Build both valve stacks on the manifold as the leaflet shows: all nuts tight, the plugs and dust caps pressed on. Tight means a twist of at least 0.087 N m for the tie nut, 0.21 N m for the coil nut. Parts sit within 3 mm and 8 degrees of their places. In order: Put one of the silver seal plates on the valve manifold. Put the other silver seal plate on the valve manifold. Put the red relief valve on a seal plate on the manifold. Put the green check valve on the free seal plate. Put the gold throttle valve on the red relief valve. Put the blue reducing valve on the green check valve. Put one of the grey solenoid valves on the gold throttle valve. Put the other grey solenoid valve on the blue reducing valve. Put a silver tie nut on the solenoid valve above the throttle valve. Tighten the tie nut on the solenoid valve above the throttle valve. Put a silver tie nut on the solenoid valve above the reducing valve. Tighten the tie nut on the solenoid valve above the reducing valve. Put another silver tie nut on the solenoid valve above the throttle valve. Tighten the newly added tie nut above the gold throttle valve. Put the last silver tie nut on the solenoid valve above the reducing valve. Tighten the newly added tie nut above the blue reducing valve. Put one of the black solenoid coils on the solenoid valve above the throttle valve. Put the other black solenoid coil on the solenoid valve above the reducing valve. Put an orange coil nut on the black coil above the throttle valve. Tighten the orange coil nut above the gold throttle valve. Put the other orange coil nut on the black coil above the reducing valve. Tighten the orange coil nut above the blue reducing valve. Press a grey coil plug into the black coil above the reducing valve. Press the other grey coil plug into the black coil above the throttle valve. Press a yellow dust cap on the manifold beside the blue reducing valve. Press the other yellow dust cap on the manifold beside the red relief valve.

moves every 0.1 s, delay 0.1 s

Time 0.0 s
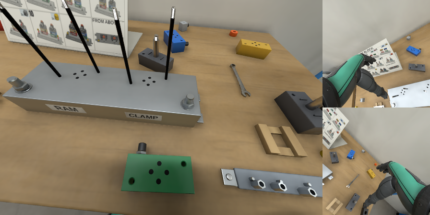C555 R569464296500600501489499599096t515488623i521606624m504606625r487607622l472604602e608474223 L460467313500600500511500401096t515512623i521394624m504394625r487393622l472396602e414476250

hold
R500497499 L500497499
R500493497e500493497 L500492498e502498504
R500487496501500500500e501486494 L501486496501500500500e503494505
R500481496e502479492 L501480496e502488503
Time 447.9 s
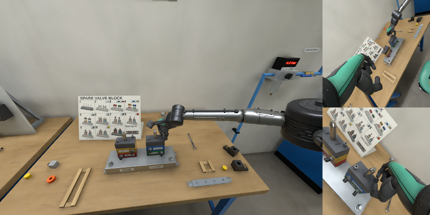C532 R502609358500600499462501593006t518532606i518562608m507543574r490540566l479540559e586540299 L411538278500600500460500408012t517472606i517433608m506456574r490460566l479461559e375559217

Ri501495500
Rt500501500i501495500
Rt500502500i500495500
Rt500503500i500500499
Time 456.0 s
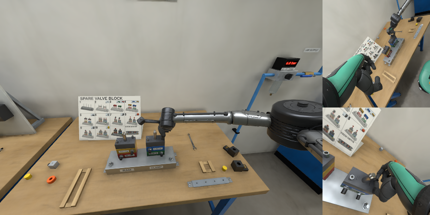C532 R502609357500600500506500600000t515537606i519557609m507544568r490540561l479540555e578542302 L411539278500600500460500408012t517472606i517433608m506456574r490460566l479461559e375560217

R500500498500512500500
Rt506518487i504480485m500500497r500501498l500500498
hold
hold
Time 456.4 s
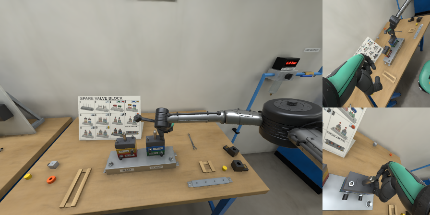C532 R502609357499600501519499598000t515537606i519557609m507544565r491540558l479540552e576542302 L411539278500600500460500408012t517472606i517433608m506456574r490460566l479461559e375560217

R500500498t503510495i502489494
Rt499500500i500499500m500500501r500499500l500500501
Rt500499500i500501500
Rt499498500i499502500
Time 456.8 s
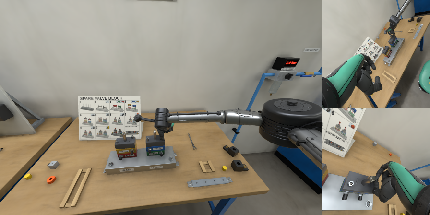C532 R502609357500600501519500598000t514536606i519558609m507544565r491540558l479540553e576542302 L411539278500600500460500408012t517472606i517433608m506456574r490460566l479461559e375560217

Rt500497500i499502500
Rt500497500i500502500
Rt501493500i499508499m500500504r500500503l500500502
Rt502494500i499508498m500500506l500500503
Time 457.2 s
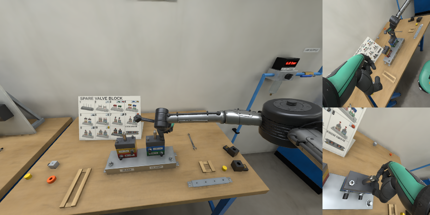C532 R502609357500600500519500598006t515532606i518562609m507544566r491540559l479540553e576543302 L411539278500600500460500408012t517472606i517433608m506456574r490460566l479461559e375560217

Ri499505499m500500506r500499503l500500503
Rt502498500i499500500m499500505r499501504l500500503
Ri500498500r499501504
Rm500500502l500500502
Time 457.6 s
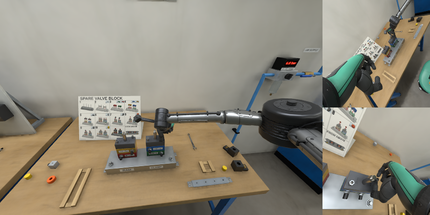C532 R502609357500600500519500598012t517528606i517567608m506544573r490540563l478540557e576543302 L411539278500600500460500408012t517472606i517433608m506456574r490460566l479461559e375560217

Rr500500502
Rm500500501r500500502l500500501
hold
R500500500499497500500
R500500500499491500500l501499501
R500500500500483500500
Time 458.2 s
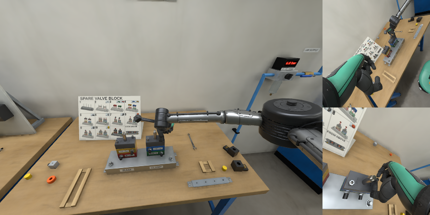C532 R502609357500600500516500599012t517528606i517566608m506543574r490540566l478540559e577543302 L411539278500600500460500408012t517472606i517433608m506456574r490460566l479461559e375560217

R500500500500476500500
R500500501500468500500e519495493
R500499501500461501500
R500499501500458501500
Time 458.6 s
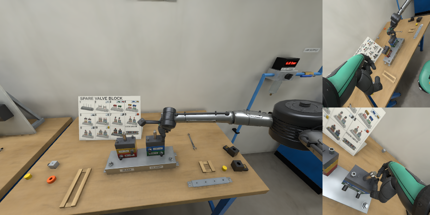C532 R502609357501600500478501597012t517528606i517566608m506543574r490540566l479539560e585541299 L411539278500600500460500408012t517472606i517433608m506456574r490460566l479461559e375560217

R500499501500458501500e513494494
R500500502499459501500
R500499503500461501500
R499499502500464501500
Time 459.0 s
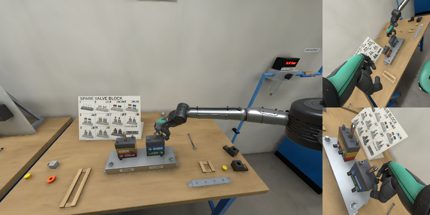C532 R501609358501600499427501568012t517528606i517566608m506543574r490540566l479539560e588540298 L411539278500600500460500408012t517472606i517433608m506456574r490460566l479461559e375560217

R499499502500470501500
R499499501500477501500
R500500500500484501500
R500500500500490500500
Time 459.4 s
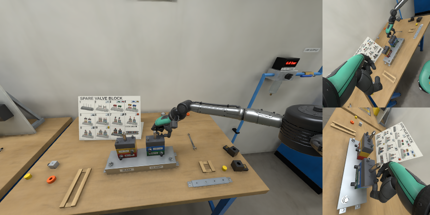C532 R501609358500600500406500534012t517528606i517566608m506543574r490540566l479539560e586546298 L411539278500600500460500408012t517472606i517433608m506456574r490460566l479461559e375559217

hold
hold
R500499500500501500500
R501499500500507500500
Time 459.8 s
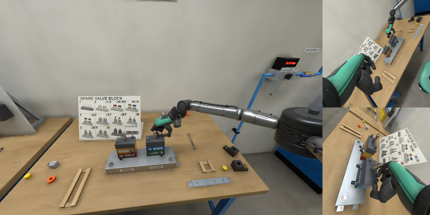C532 R501609358501600500404501529012t517528606i517566608m506543574r490540566l479539560e586546298 L411539278500600500460500408012t517472606i517433608m506456574r490460566l479461559e375560217

R501500499500514500500e506489498
R501500499500523500500
R501499499500531500500
R501499498500536500500e504492498
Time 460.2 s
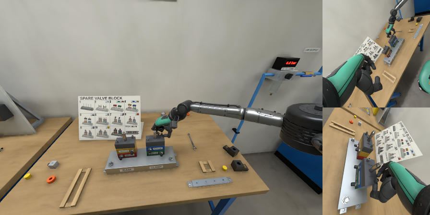C532 R501609358501600500414501551012t517528606i517566608m506543574r490540566l479539560e588540298 L411539278500600500460500408012t517472606i517433608m506456574r490460566l479461559e375559217

R501500498500537500500
R500500499500535501500
R500499500501529500500
R500499500501521500500
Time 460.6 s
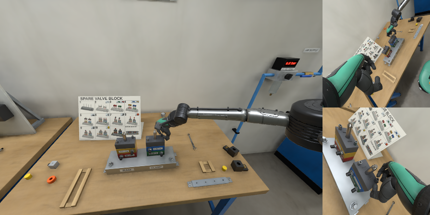C532 R502609358500600499445500584012t517528606i517566608m506543574r490540566l479539560e588540298 L411539278500600500460500408012t517472606i517433608m506456574r490460566l479461559e375560217

R500500500500513500500t500501500i500498500
R500500499500506500500t500505500i500495500
hold
Ri500495500
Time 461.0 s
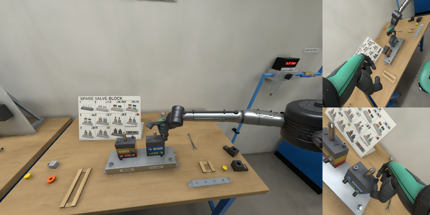C532 R502609358499600500464499593008t517530606i518563608m506543574r490540566l479539560e587541298 L411539278500600500460500408012t517472606i517433608m506456574r490460566l479461559e375560217

R500500500t500502500i500495500
Ri500495500
Rt500502500i500495500
Rt500503500i500499500
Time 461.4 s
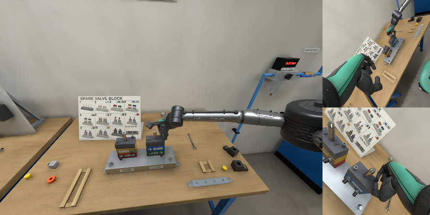C532 R502609358499600500464499593003t517533606i518559608m506543574r490540566l479539560e586541298 L411539278500600500460500408012t517472606i517433608m506456574r490460566l479461559e375560217

Rt500503500i500500499
Rt500503500
Rt501504498i501493497r500500499l500500499
Rt502511493i503486492m500500497r500500497l500500498
Rt503517488i505480487l501500497
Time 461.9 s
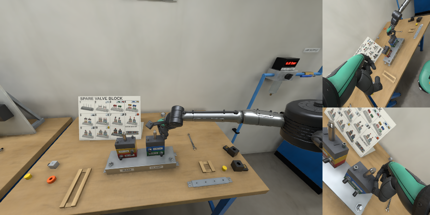C532 R502609358499600500464499593000t518536606i518558608m506543574r490540566l479539559e586541298 L411539278500600500460500408012t517472606i517433608m506456574r490460566l479461559e375560217

Rt502517488m500500497r500500497
Rt502518488i504480487m500500497r500500497l501501497
Rm500500497r500500497
Rm500500497r500500497l500500498
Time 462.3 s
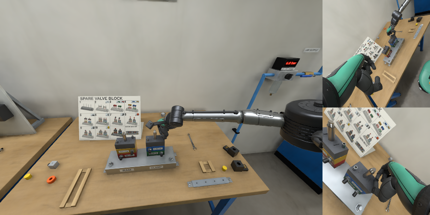C532 R502609358499600501464499593000t518536606i519557608m506544569r490540562l479540555e586541298 L411539278500600500460500408012t517472606i517433608m506456574r490460566l479461559e375560217

Rm500500497r500500497l500500498
hold
R500500499499501500500m500500497r500501497l500501498
R500500498499506499500
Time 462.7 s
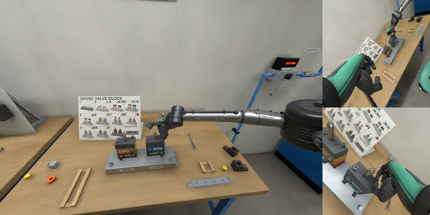C532 R502609358499600500465500594000t518536606i519557608m506544566r490540559l479540553e586541298 L411539278500600500460500408012t517472606i517433608m506456574r490460566l479461559e375560217

R500501497499513499500
R500501497499517499500m500501498r500501499l500501499
R500501497500518499500e489499505
R500501496500518500500
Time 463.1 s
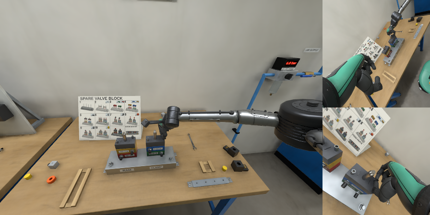C532 R502609357500600500486500599000t517537606i519557608m506544563r490541557l478541551e583541300 L411539278500600500460500408012t517472606i517433608m506456574r490460566l479461559e375559217

R500501496500518500500r499501499
R500501497499518500500
R501501496499518499500
R501501496499513499500
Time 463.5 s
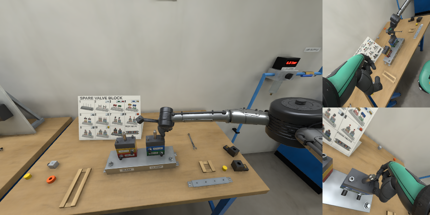C532 R502609357500600500511500599000t515537606i519557609m506545563r490542556l478541551e578542302 L411539278500600500460500408012t517472606i517433608m506456574r490460566l479461559e375559216

hold
hold
R501499499500500500500
hold
Rt506519487r500501499
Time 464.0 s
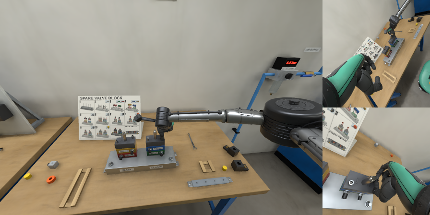C532 R502609357500600500515500599000t515536606i519557609m506545563r490542556l478541551e577542302 L411539278500600500460500408012t517472606i517433608m506456574r490460566l479461559e375559217

hold
R500499499500500500500
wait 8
Rt505513492i502486491
Rt501503498i500496498
Rt500499500i500501500
Rt500498500i500502500
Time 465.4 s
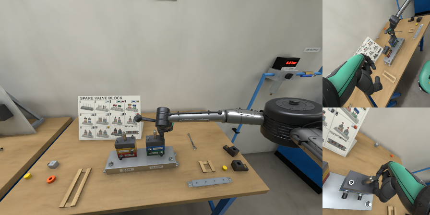C532 R502609357500600500515500599000t515536606i519557609m506545563r490543556l478541551e577542302 L411539278500600500460500408012t517472606i517433608m506456574r490460566l479461559e375559217

Rt500498500i500502500
Rt500497500i500503500
Rt501493500i499507499m500499503r500499502l500499502
Rt502493501i499508499m500500506r501497503l500499504
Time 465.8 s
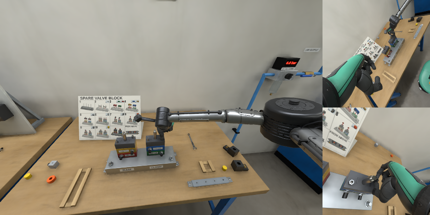C532 R502608357500600500515500599004t515533606i519560609m506545563r490543556l478541551e577542302 L411539278500600500460500408012t517472606i517433608m506456574r490460566l479461559e375559217

Rt502496500i499505499m500500506r500498506l500499503
R500500500m500500506r500499504l501499505
Rm500500505
Rm500499504r500500502l501499504
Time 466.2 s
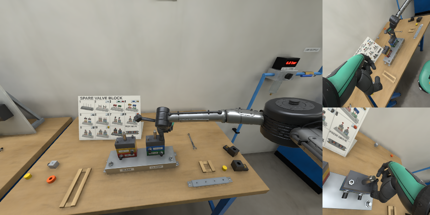C532 R502608357500600500515500599012t517528606i518567608m506544571r490540561l478540556e577542302 L411539278500600500460500408012t517472606i517433608m506456574r490460566l479461559e375559217

Rm500500503r500500502l500500502
Rr500500502
Rr500500502l500500501
R500500500500498500500r500500502
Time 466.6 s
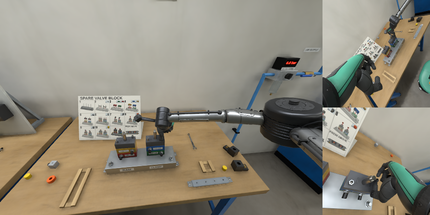C532 R502609357500600500515500599012t517528606i518567608m506544574r490540564l478539559e577542302 L411539278500600500460500408012t517472606i517433608m506456574r490460566l479461559e375559217

R500501499499494500500r500500502
R501501498499488500500
R500501498500480500500
R500500499500472500500
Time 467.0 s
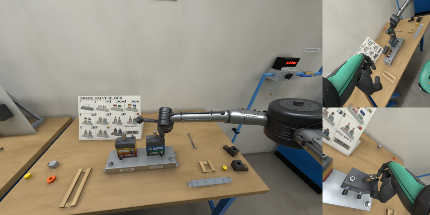C532 R502609357500600499498501600012t517528606i518567608m506544574r490540566l478539560e580542301 L411539278500600500460500408012t517472606i517433608m506456574r490460566l479461559e375559217

R500500500499465501500e522496491
R500500501499460501500
R500500501500457501500
R500500501500456501500e510495495
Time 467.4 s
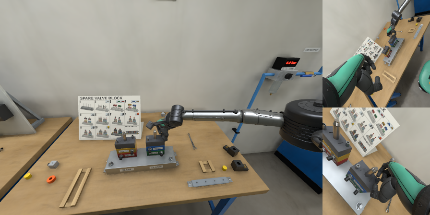C532 R502609357502600499446502584012t517528606i518567608m506544574r490540566l478539560e588541298 L411539278500600500460500408012t517472606i517433608m506456574r490460566l479461559e375559217

R500499502500460501500
R499498502500465502500
R499499501500472502500
R500500501500478501500
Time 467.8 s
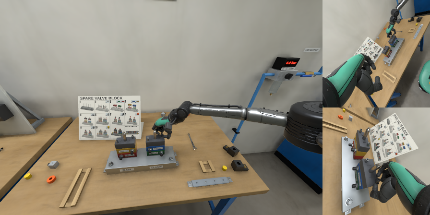C532 R501609357501600500412501547012t517528606i518567608m506544574r490540566l478539560e588543298 L411539278500600500460500408012t517472606i517433608m506456574r490460566l479461559e375559217

R500500500500485500500
R500500500500491500500
hold
R500500500500499500500
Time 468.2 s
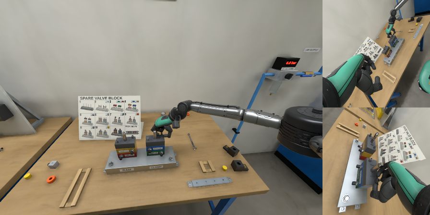C532 R501609357501600500406501533012t517528606i518567608m506544574r490540566l478539560e587545298 L411539278500600500460500408012t517472606i517433608m506456574r490460566l479461559e375559217

hold
hold
R500499500500506500500
R501499500500514500500e504489499
R501499499500523500500
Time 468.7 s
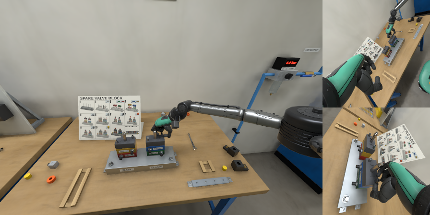C532 R501609357501600500409501541012t517528606i518567608m506544574r490540566l478539560e588544298 L411539278500600500460500408012t517472606i517433608m506456574r490460566l479461559e375559217

R501499499500530500500
R501499499500535500500e504495498
R501499500501538500500
R501499500501534500500
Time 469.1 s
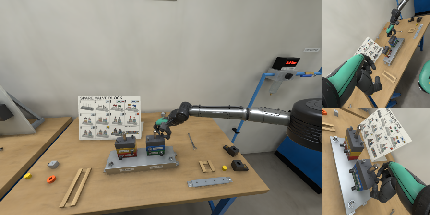C532 R502609357500600499438501579012t517528606i518567608m506544574r490540566l478539560e589540297 L411538278500600500460500408012t517472606i517433608m506456574r490460566l479461559e375559217

R500498500501527500500
R500499500500518500500
R500500500500511499500t501502500i500497500
R500500500500505499500t501505500i500495500
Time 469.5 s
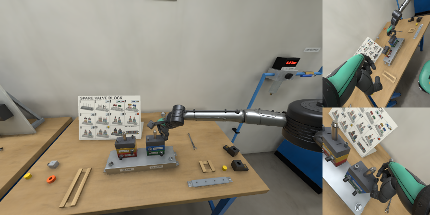C532 R502609357500600500463500593012t517528606i518566608m506544574r490540566l478539560e587541298 L411538278500600500460500408012t517472606i517433608m506456574r490460566l479461559e375559217

Ri500495500
R500500500t500503500i500495500
Ri501495500
Rt500501500i501495500
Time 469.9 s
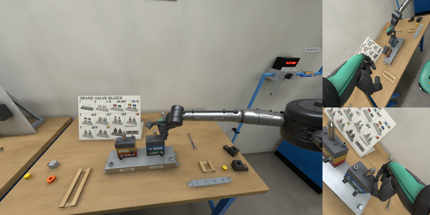C532 R502609357500600500465500594004t518533606i518561608m506544574r490540566l478539560e586541298 L411538278500600500460500408012t517472606i517433608m506456574r490460566l479461559e375559217

Rt500502500i501495500
Rt500503500i500500499
Rt500503500
Rt500503500
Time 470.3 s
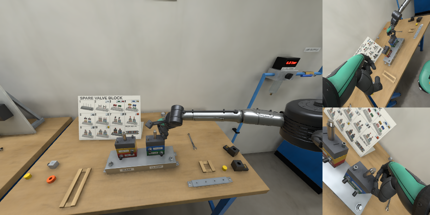C532 R502609357500600500465500594001t518535607i519559608m506544574r490540566l478539560e586541298 L411538278500600500460500408012t517472606i517433608m506456574r490460566l479461559e375559217

Rt500501498i500496498
Rt501508494i502488494m500500497r500500498l501500498
Rt502515490i504482489r500500497
Rt502517490i504481488m500500497l501500497
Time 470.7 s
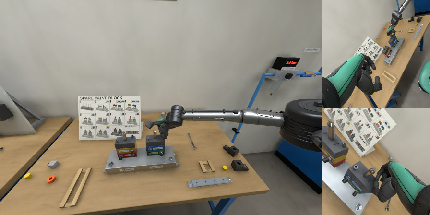C532 R502609357500600500465500594000t518537605i518557607m506544572r490540564l479539558e586541298 L411538278500600500460500408012t517472606i517433608m506456574r490460566l479461559e375559217

Rm500500497r500500497
Rt502518489m500500497r500500497l501500497
Ri504481487m500500497
Rm500500497r500500497l500500498
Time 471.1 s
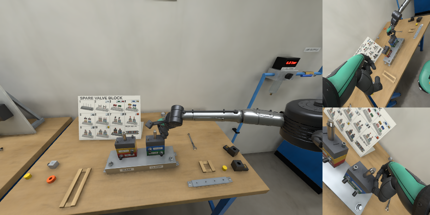C532 R502609357500600500465500594000t518537606i519557608m506544569r490540561l479539555e586541298 L411538278500600500460500408012t517472606i517433608m506456574r490460566l479461559e375559217

Rm500500497l500500498
hold
Rm500500497r500501498l500501498
R500500499500501500500
R500500498499507501500
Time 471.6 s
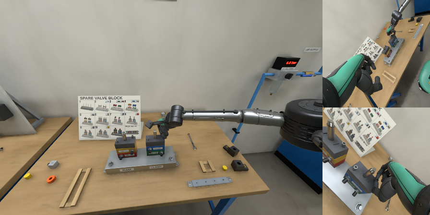C532 R502609357500600500465500594000t518537606i519557608m506544565r490540558l479540553e586541298 L411538278500600500460500408012t517472606i517433608m506456574r490460566l479461559e375559217

R500500497499514501500m500501498r500501499l500501499
R499500497500518500500
R500500497500518500500
R500500497500518500500r499501499l500501499e488498505
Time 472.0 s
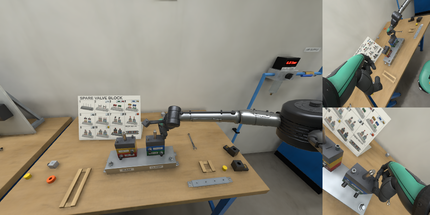C532 R502609357499600500481500598000t517537606i519558608m506545563r490541557l478541552e584542299 L411538278500600500460500408012t517472606i517433608m506456574r490460566l479461559e375559216

R500500497499518500500
R500500497499519499500
R500501497500518499500
R501501497500511499500
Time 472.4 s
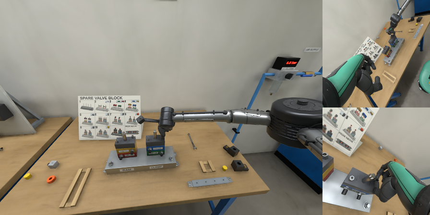C532 R502609357499600500510500600000t515537606i519558608m506545562r490542556l478542551e578542302 L411538278500600500460500408012t517472606i517433608m506456574r490460566l479461559e375559217

hold
R501501498499501500500
hold
R500499499500500500500
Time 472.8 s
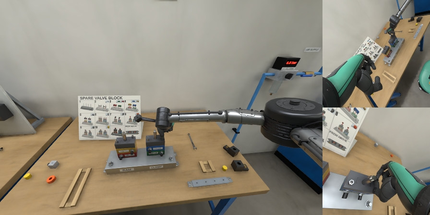C532 R502609357499600500516500599000t515537606i519558608m506545562r490542556l478542551e577542302 L411538278500600500460500408012t517472606i517433608m506456574r490460566l479461559e375559217

hold
hold
hold
Rt506518489i504480486r500501500
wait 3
Rt507517489i504481486
Rt504509495i502490494
Rt499500500i500500501
Rt500499500i500501500
Rt499498500i499502500
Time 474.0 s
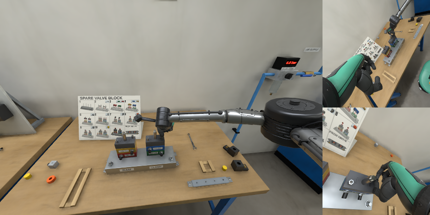C532 R502608357499600500516500599000t514536606i519559609m506545562r490543556l478542551e577542302 L411538278500600500460500408012t517472606i517433608m506456574r490460566l479461559e374559217

R500500500t500497500i499502499
Rt500496500i499503500
Rt501493500i499508499m500499505r500499504l500499501
Rt502494500i499506499m500499506l501498505
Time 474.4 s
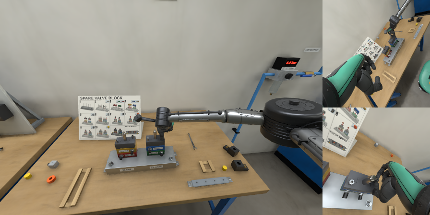C532 R502609357500600500516500599007t515532606i518563609m506545563r490542557l478542551e577542302 L411538278500600500460500408012t517472606i517433608m506456574r490460566l479461559e375559217

Rt502496500m500500506r500497504l500498504
Rm500500506r500499505l501498506
Rt501499500i500499500m500500506r500499505
Rr500500504l501500504
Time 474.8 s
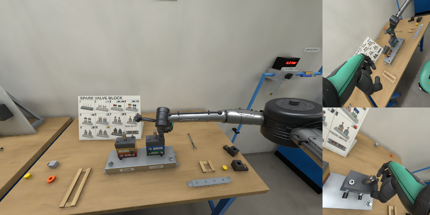C532 R502609357500600500516500599012t517528606i517567608m506544572r490540563l479539557e577542302 L411538278500600500460500408012t517472606i517433608m506456574r490460566l479461559e375559217

Rl500500502
Rm500500501r500500501
Rr500500501
R500500499500497500500
R500501499500491500500
R501501499500484500500
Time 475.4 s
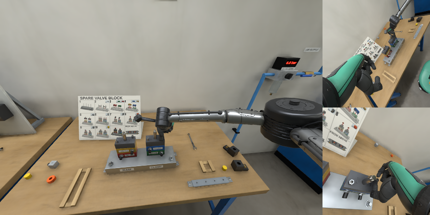C532 R502609357500600500513500599012t517528606i517566608m506544574r490540566l478539559e578542302 L411538278500600500460500408012t517472606i517433608m506456574r490460566l479461559e375559217

R501501499500476500500
R500500500500468500500
R500500500499461501500e521496491
R500500501499459501500
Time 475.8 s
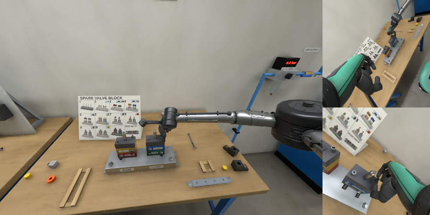C532 R502609357500600500474500597012t517528606i517566608m506544574r490540566l478539559e586541299 L411538278500600500460500408012t517472606i517433608m506456574r490460566l479461559e375559217

R500499501500459501500e511494495
R499499501500460501500
R500498502500462501500
R499498502500466501500
